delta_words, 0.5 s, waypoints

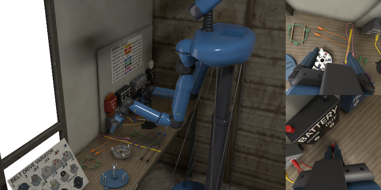R 5 1194 2409, -28 86 43, 85 1 53, 10. L -171 1087 1881, -38 91 19, 44 0 90, 94. Base. Camera 1256, 0 41 91, 100 -1 0

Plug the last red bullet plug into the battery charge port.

R left 14 near 4 ccw 17 close 10 L right 0 B500500500
